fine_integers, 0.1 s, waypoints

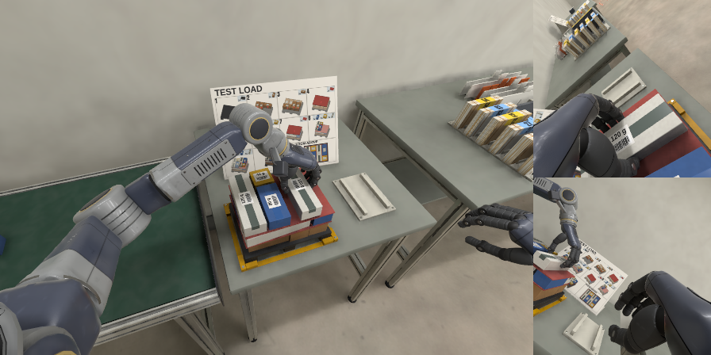R 424 -360 205, 56 44 -70, 55 43 71, 21, tips 15 28 124, 21 65 126, 4 64 125, -13 65 122, -27 67 110. L 550 -19 153, 0 0 -100, -41 91 0, 49, tips 15 -15 124, 21 -79 125, 4 -79 124, -13 -79 121, -27 -77 109. Base. Camera 113 9 642, 68 9 -73, 12 -99 0
42440,-36003,20479,11490,23619,9874,2128,1527,2846,12434,2076,6523,12566,419,6425,12479,-1291,6524,12174,-2729,6715,10963,54971,-1906,15301,6620,-30689,20,4885,1549,-1549,12424,2090,-7933,12519,426,-7933,12447,-1257,-7934,12146,-2736,-7666,10923,0,0,0

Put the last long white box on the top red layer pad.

42482,-36036,20522,11374,23668,9857,2131,1524,2859,12434,2100,6599,12477,421,6413,12478,-1287,6529,12207,-2724,6733,10965,55016,-1892,15039,6668,-30686,31,3328,1550,-2648,12324,2090,-7434,12519,425,-7633,12447,-1245,-7809,12132,-2740,-7612,10923,36,-67,0
